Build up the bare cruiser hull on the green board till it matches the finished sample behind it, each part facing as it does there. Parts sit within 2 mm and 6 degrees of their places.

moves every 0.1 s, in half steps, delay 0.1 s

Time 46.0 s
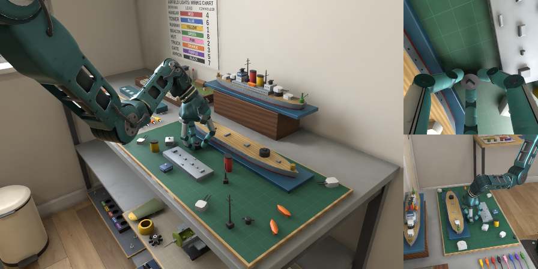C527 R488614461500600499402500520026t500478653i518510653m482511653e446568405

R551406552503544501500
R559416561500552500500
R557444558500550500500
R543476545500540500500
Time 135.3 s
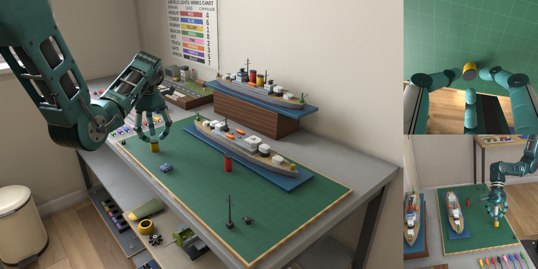C527 R455604458500600499530499405033t500475653i521512652m478512652e436559382

R500522500
R501530502t500504499i499499500m502499500
R500526500t500506499i497498500m504498500
R500516500t500505500
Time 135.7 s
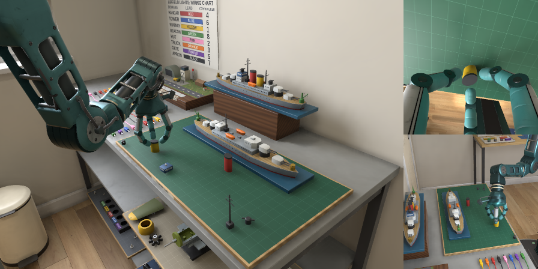C527 R455608459500600500530500405032t500476653i521512652m479512652e435559381

R500508500t500504500i497498500m504498500
Rt500504500i497498500m504498500
Rt500505500i497498500m504498500
Rt500499500i497498500m501500500
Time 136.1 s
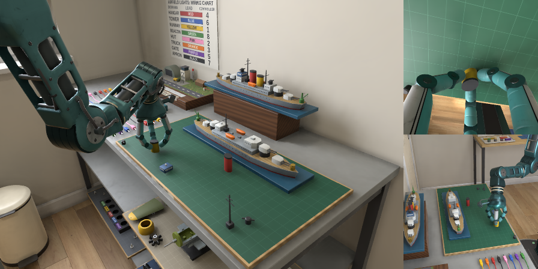C527 R455611459500600500530500405022t500482652i518510652m483510653e435559381

Rt500501500i499499500m502499499
Rt500505498i495497498m507496497
Rt500505498i496498498m506497497
hold
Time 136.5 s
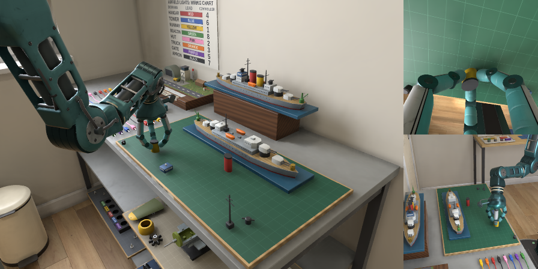C527 R455611459500600500530500405020t500483653i517510653m484509653e435559381

R500498500
R503484501501502502500
R510460500501504502500
R542414500500514500500
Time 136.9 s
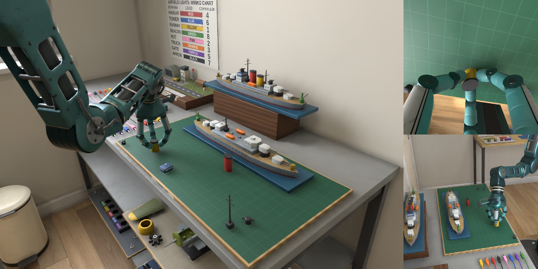C527 R455610459500600500530500405020t500483652i516509652m484509652e435559381

R579378501500526500500
R618380501500540500500t500504498i496497498
R646406501498548501500
R656446501498552501500
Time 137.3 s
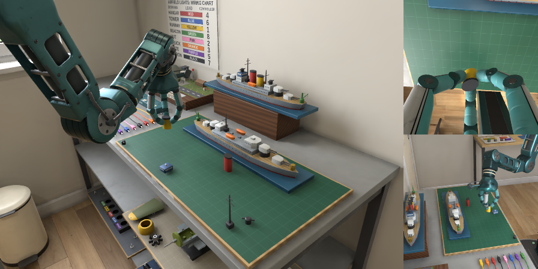C527 R471588459500600501512501401020t500483652i516509652m484509652e442556388

R656480501497552499500
R648498503499550498500
R630508502499544498500
R590538501501532497500
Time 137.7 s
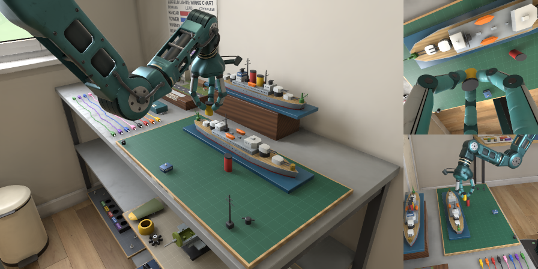C527 R504581459499600500474500403020t500483652i516509652m484509652e458548396

R549568500501518497500
R517572500
R504556499
R497532499
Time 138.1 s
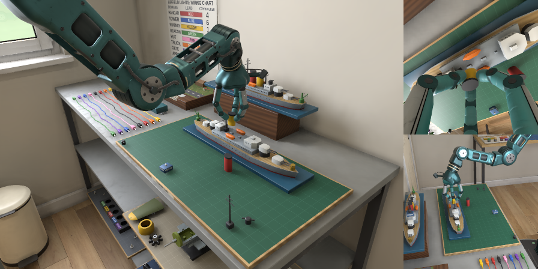C527 R517592459499600500459499409020t500483652i516509652m484509652e464545398

R498514501
R500504500502500499500
hold
R500500500
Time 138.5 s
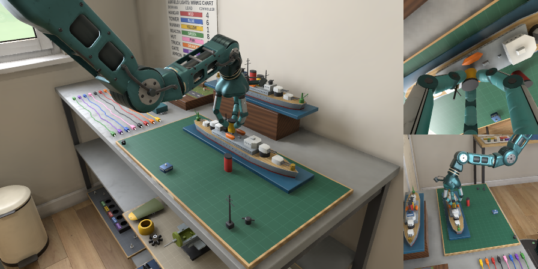C527 R517596459500600500459500409020t500483652i516509652m484509652e463546397

hold
hold
R498502501
R498504501499502498500
R498506501
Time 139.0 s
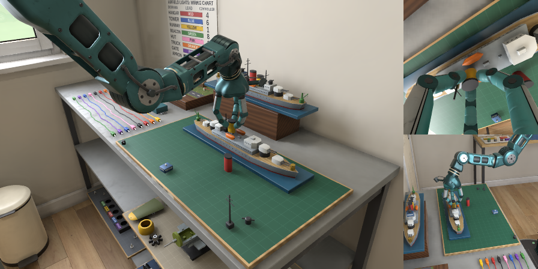C527 R517597459500600501459500409020t500483652i516509652m484509652e463546397

R498508501498500501500
R500510500i496497498m504496498
R500510500i496497498m504496498
Ri496497498m504496498
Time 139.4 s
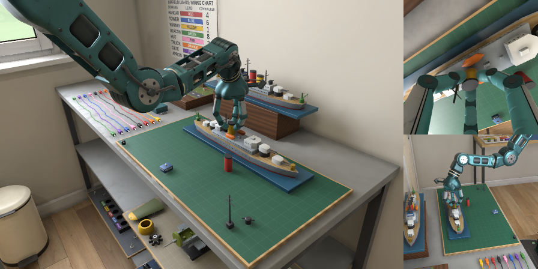C527 R517599459500600499459499409020t500483652i516509652m484509652e463546397

R500502500i496497498m504496498
Ri496497498m504496498
Ri496497498m504496498
Rt500503499i497498499m503497499
R500500500t500501500i499499500m501499500
Rt500499500i501500500m499500500
R500500500t500499500i501501500m499501500
Rt500498500i502501500m498501500
R500498500t500497500i502501500m498501500
Rt500497500i503502500m497502500
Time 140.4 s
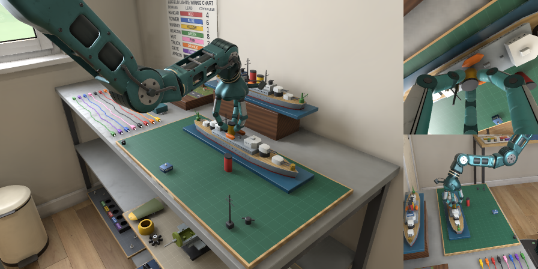C527 R517599459500600499459499409023t500481653i517510652m483510653e463546397

R500496500t500497500i502501500
R500492500
R500478500t500498500
R501462497t500497500i502501500m498501500
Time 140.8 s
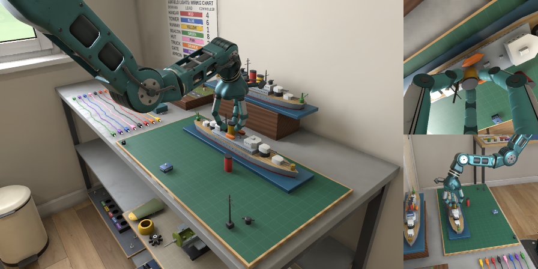C527 R517598459500600500459499409030t500477653i520511652m480512653e463546397

R497454482500502500500
R493456459500504500500
R485474415500510500500
R480498380500514500500
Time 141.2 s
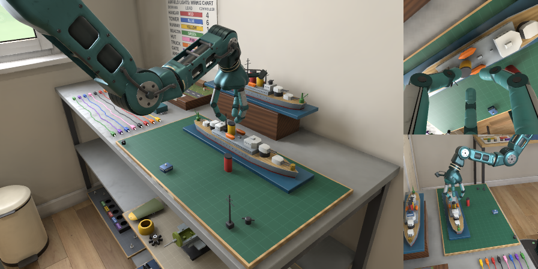C527 R516589455500600500458500409034t500475653i521512652m478513653e462547395

R479534374500514500500
R481562392499510503500
R488564433498506501500
R496550473
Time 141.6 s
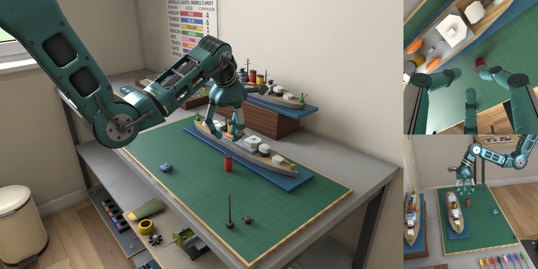C527 R512595430500600501449501414034t500474653i522513652m478513653e451556379

R498528494498502501500
R500510500
hold
hold
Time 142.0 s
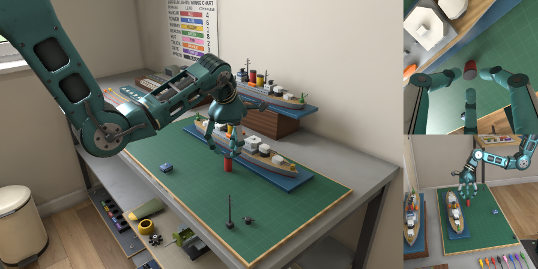C527 R511601427500600500448500415034t500474653i522513652m478513653e448558376

R501506497499498498500
R502516499499496498500
R500534500500496500500
R500544500t500503500i498499500m503498500
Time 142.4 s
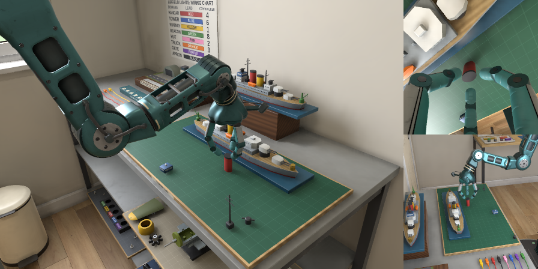C527 R511603427500600500449500414034t500474653i522513652m478513653e448558376

R499536498t500505500i496498500m505497500
R500522500t500505500m505497500
R500512500t500505500i496498500m505497500
Rt500505500i496498500m505497500
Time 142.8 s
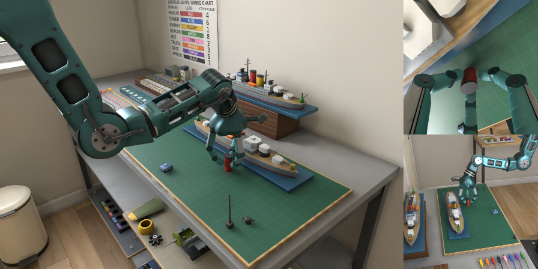C527 R511610426500600500450500414026t500479653i519511652m482510653e447558375

Rt500505500i496498500m505497500
Rt500500499i496498500m501500499
Rt500503499i498499499m505497498
Rt500506497i494497497m508495496
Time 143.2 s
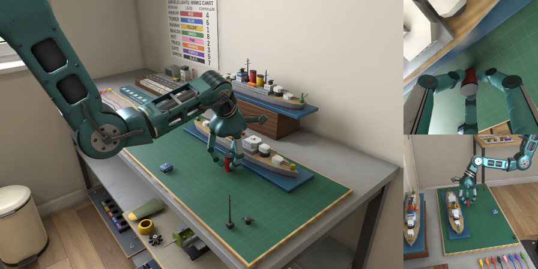C527 R511611427500600500450500414021t500481653i516509653m484509654e447558375

Rt500506498i496498498m507496497
Rt500505498
R500498500
R502480503
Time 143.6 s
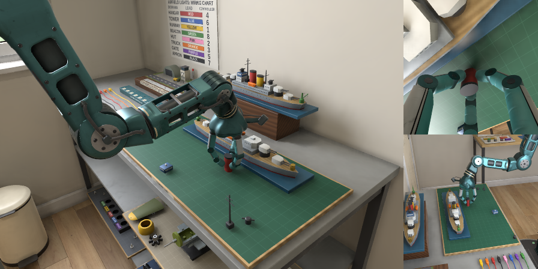C527 R511611427500600500450500414019t500482653i515509653m485509653e447558375

R507456514500498500500
R522420553500492500500
R537398589500488500500
R547422606500486500500
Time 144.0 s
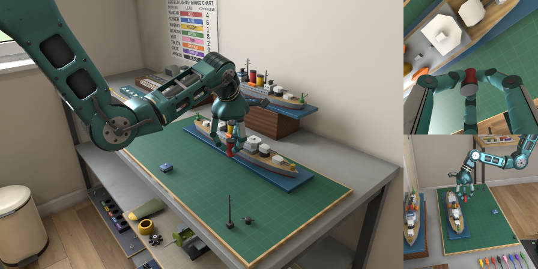C527 R514598434501600500453501412019t500482653i515509653m485509653e451556379

R543468601500486500500
R528510566500490500500
R511532526i496497498m506496497
R501526504m507495497
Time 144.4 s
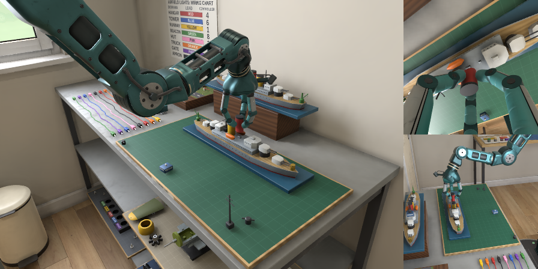C527 R522594451500600499461499408019t500482653i515509653m485509653e465546393

R499510498t500506498i495497497m507495496
R499504498t500504498i497498498m506496497
Ri497498498m505496497
Rm505496497
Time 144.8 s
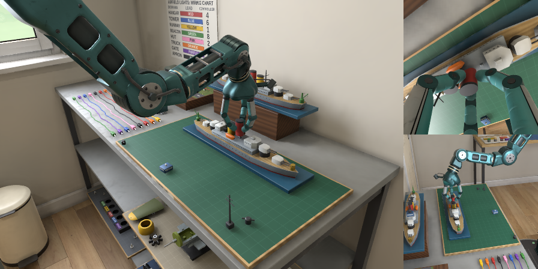C527 R522596451500600500461500408019t500482653i515509652m485509653e465546393

Rm505496497
hold
R500502500
R500504500
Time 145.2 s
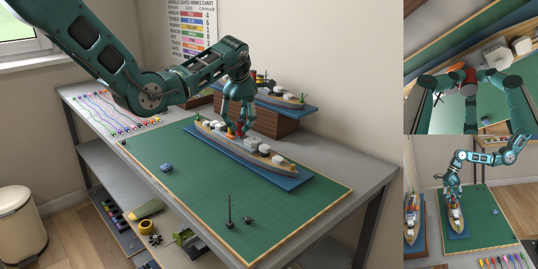C527 R522596451500600500461500408019t500482653i515509652m485509653e464546393

R499508503
R498512501
R500512500i497497499m505496498
R500510500
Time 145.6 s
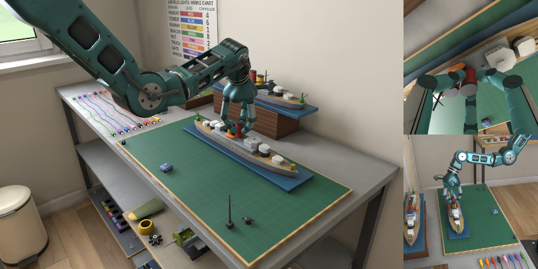C527 R522598452500600500461500408019t500482653i515509652m485509653e464547393

Rm505496498
R500502500m505495497
Rm505495497
Ri497497498m505495497
Rt500503499i497498499m504497499
R500500500t500501500i499499500m501499500
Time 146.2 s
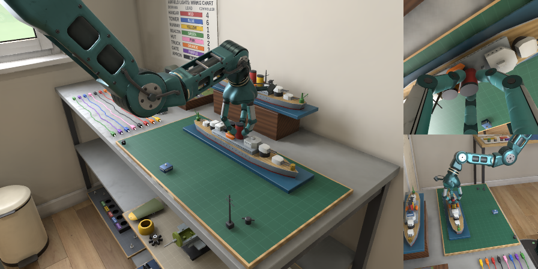C527 R522599452500600500461500408020t500482653i516509653m484509653e464547393

Rt500499500i501500500m499500500
R500500500t500499500i501501500
Rt500498500i502501500m498501500
Rt500498500i502501500m498501500
R500498500t500496500i503502500m496502500
R500496500i503502500
R500492500
R500476500
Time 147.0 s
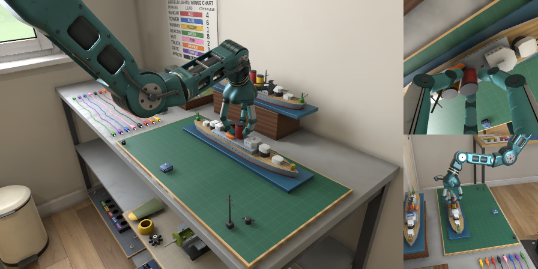C527 R522599452500600500461500408029t500477653i519511653m480511653e464547393

R500460500500498500500
R500454493500488500500
R499460484502474499500t500499500i502501500m498501499
R494476467502448496500
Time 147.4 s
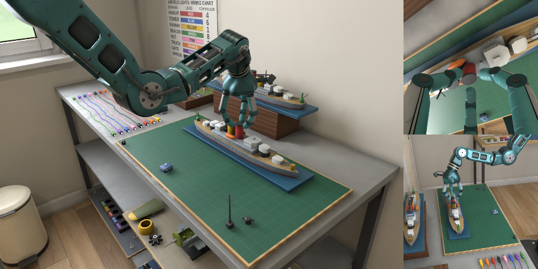C527 R522592451501600500464500407031t500476653i521512653m479512653e465546393

R491492452503424493500
R491500445505412487500
R490500444509408477500
R486502441510408462500
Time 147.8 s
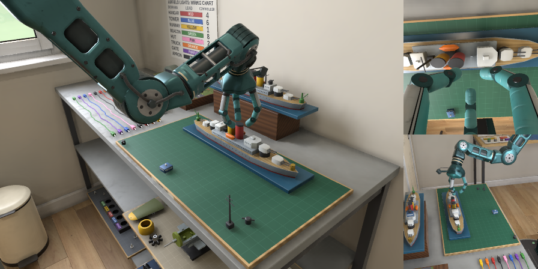C527 R521588442506600505514504401034t500475653i522513653m478513652e466548387

R486502441512410448500
R485504440507412437500
R485504440498416431500
R486504441484420431500
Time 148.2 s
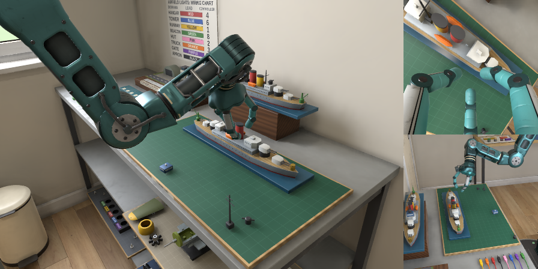C527 R518588430534591525572492431035t500475653i522513653m478513652e455555376

R489502445471424433500
R490502446460430435500
R489502445454434440500
R490502444444438447500
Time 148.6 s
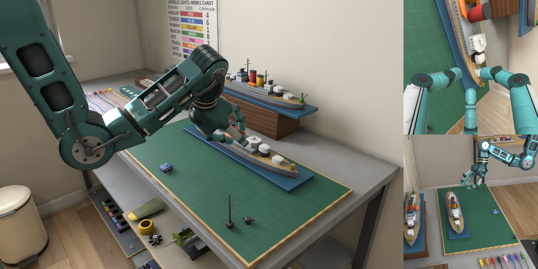C527 R516588418558573537581444485035t500475653i522513653m478513652e441560369

R491502445437440454500
R491500445429440461500
R492498447425440469500
R492498447422438479500
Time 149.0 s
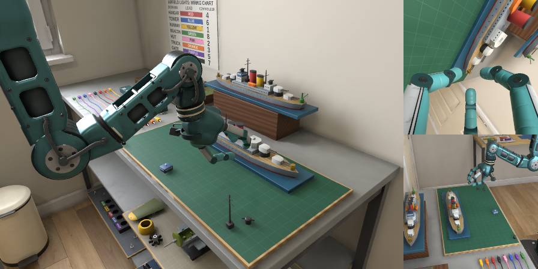C527 R514588406565568535550428547035t500475653i522513653m478513652e432561365

R494498446422436486500
R494498446422432500500
R495498447423428512500
R498496448429424524500
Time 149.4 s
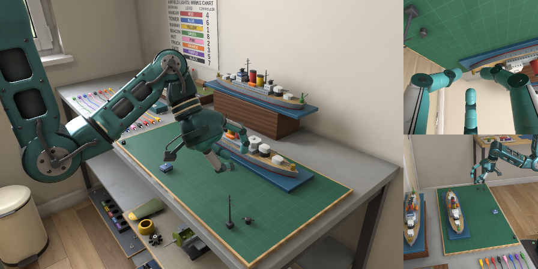C527 R511588394556579524508466594035t500475653i522513653m478513652e429561363

R498498448436418534500
R497498446447414536500
R496500445457410537500
R495500447471414535500
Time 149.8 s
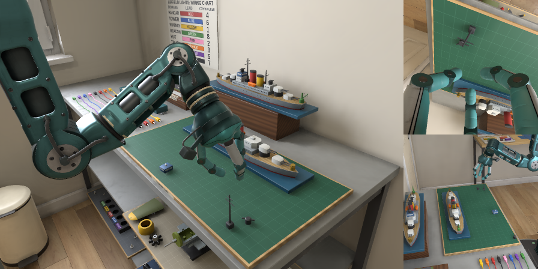C527 R510588382526596508453505588035t500475653i522513653m478513652e433561365

R495500455482426530500
R497510471491450518500
R497520485495474511500
R497516495499490506500
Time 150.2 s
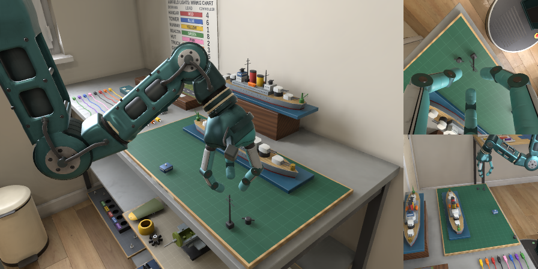C527 R508589373502600501414502551035t500475653i522513653m478513652e435561365

hold
hold
hold
R500506500
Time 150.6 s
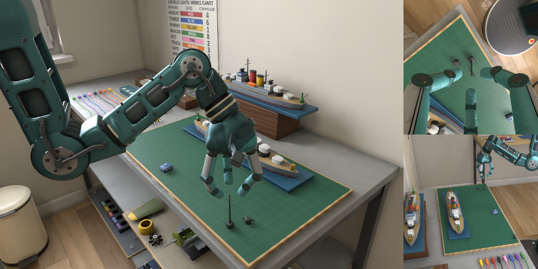C527 R508591372500600500412500547035t500475653i522513653m478513652e434561364

R500516500499500498500
R500538500
R500558500t500504500i497498500m502499500
R498566501t500506500i495497500m504498500
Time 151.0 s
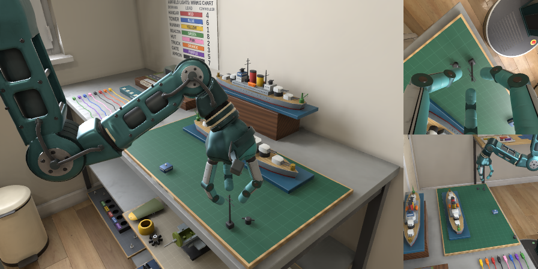C527 R508597372500600500412500547034t500475653i522513653m478513652e433561364

R500562500t500506500
R500544500t500506500i495497500m504498500
R500526500t500506500i495497500m504498500
R500512500t500506499i495497499m504498500
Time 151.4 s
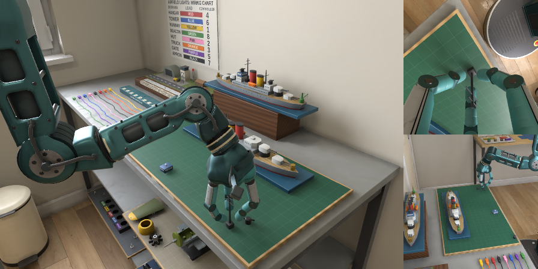C527 R508609372500600500412500547022t500483653i517510653m482510652e430561363

Rt500506499i495497499m504498500
Rt500505500i495497500m504498500
Rt500504500m504498500
Rt500504500i496498500m504498500
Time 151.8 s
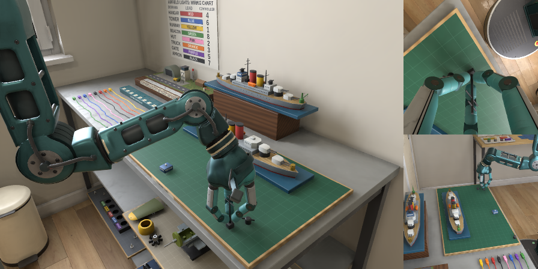C527 R508610372500600500412500547009t500490652i511506653m486508652e429561363

Rt500505500i495497500m504497500
Ri495497500m504497500
Ri495497500m505497500
Rt500503498i496498497m504498497
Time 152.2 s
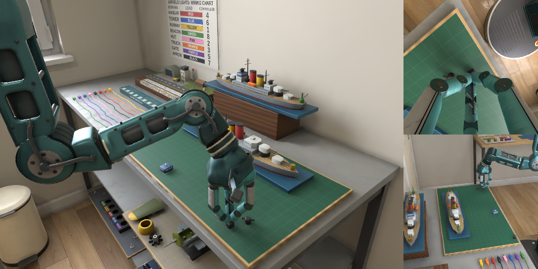C527 R508610372500600500412501547001t500494653i507504654m490506653e429561363

Rt500505497i494496495m506496496
R501498502
R501484502501502497500t500503498
R501462504501508494500i495497497m505497497
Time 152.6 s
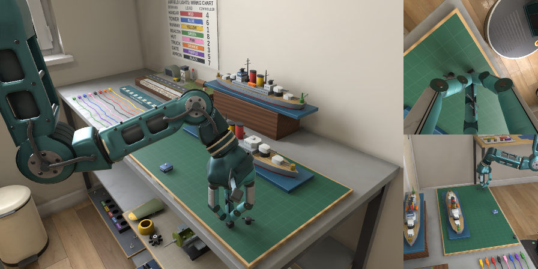C527 R508609372501600500412501547000t500495652i507504652m490506653e429561363

R502426513503526491500t500502499i496498498m504497498
R504400527506546484500m504497497
R507418539515568475500
R509452548524584469500i495497497m505497497
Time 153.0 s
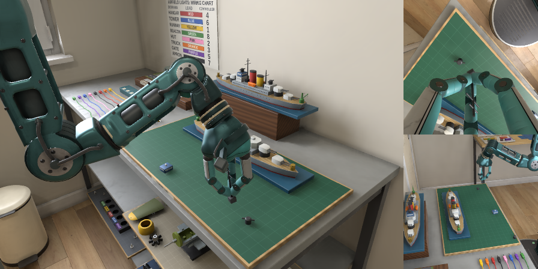C527 R509593376511599502426507567000t500495652i507504653m490506652e432561364

R508480550537590462500t500503498
R508494550548586460500i494497497m506497497
R509500548558584465500i495498498m505497498
R510502549566580472500t500502499i496498498
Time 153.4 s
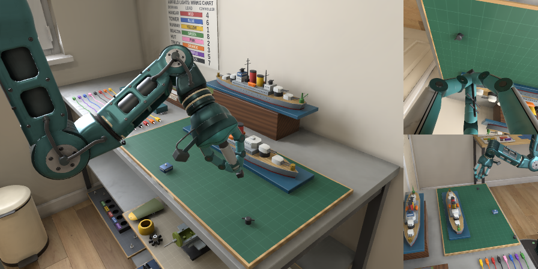C527 R512588387544589513483494598000t500495652i507504652m490506652e432561365

R512502550571574483500
R512502550573568493500
R512500550576566504500i495497497m505497497
R512500550577562513500t500503499i494497497m506497497
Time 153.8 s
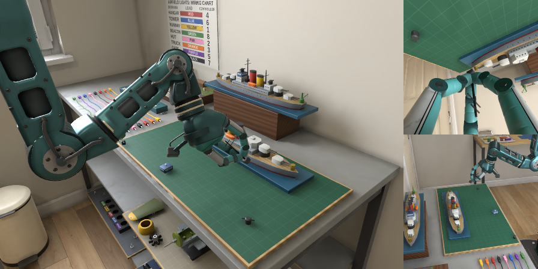C527 R514589398564572526531445578000t500495652i507504653m490506653e431561364

R514500549575560521500
R514500549572560530500
R515498550566560539500
R516498552561560546500
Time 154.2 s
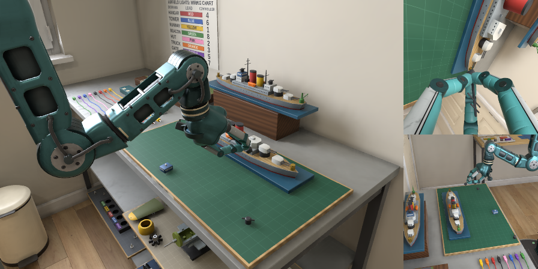C527 R517589409566568533566427518000t500495652i507504653m490506652e435561366

R518498554552564554500
R518496551543566563500
R518496551533570565500
R519496552522576567500
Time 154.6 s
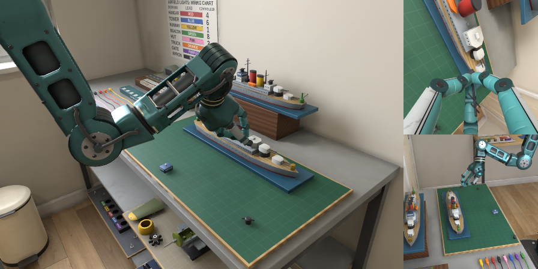C527 R520588420551581530583463459000t500496652i507504653m490506652e447559371

R518496554512582567500
R516498555503586564500
R516498555495588557500
R515498553491590547500t500502499
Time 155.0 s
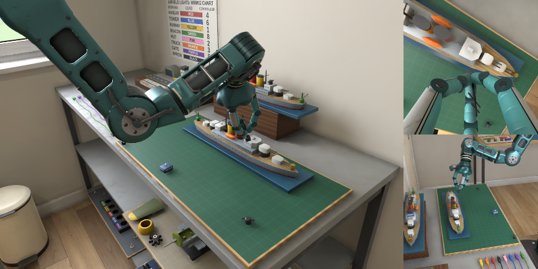C527 R523589432520597513550501414000t500496652i507504653m490506652e462552379

R514498551492592535500
R512500550495590521500i494498496
R512506545495582511500i494498496
R510514539497572502500i494498497
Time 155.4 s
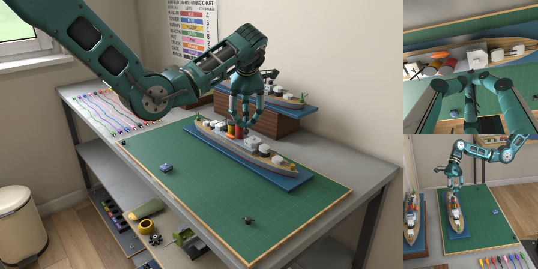C527 R525589443500600501486501401000t500496652i507504652m490506652e469546388

R507526524499546498500i494498497
R504534509499522498500i494498497m506497496
R503528501t500501499i494498497m506497497
R502512499i495499498m505498498
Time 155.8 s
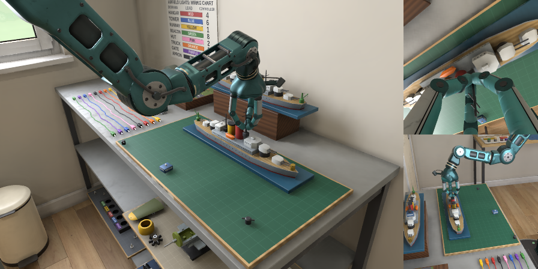C527 R526594447499600500457499410000t500496652i507504652m490506652e467545392

Ri495499498
Ri495499498m506497497
Ri495499498m506497497
Ri495499498m506497497
